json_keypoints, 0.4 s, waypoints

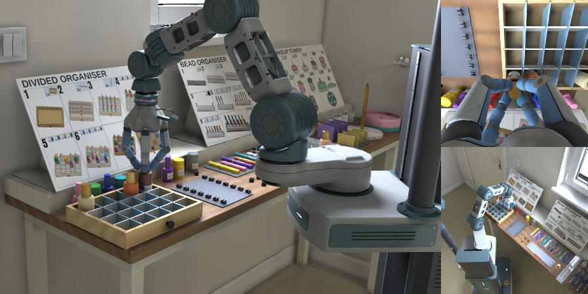R 511 -220 108, 0 0 -100, 100 -1 0, 18, tips 0 -19 157, 19 0 158, 0 19 157, -19 0 157. Base. Camera 512 1222 589, -13 -95 -29, -99 12 5
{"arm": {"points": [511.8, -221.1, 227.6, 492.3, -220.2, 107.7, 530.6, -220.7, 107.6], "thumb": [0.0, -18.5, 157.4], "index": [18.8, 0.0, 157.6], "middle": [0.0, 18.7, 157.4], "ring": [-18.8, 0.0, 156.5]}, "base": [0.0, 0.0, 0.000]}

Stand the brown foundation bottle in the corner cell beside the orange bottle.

{"arm": {"points": [511.1, -220.6, 210.5, 499.5, -220.2, 90.5, 522.8, -220.5, 90.5], "thumb": [0.0, -6.3, 151.5], "index": [0.5, 0.0, 147.7], "middle": [0.0, 0.3, 147.9], "ring": [-3.5, 0.0, 148.6]}}
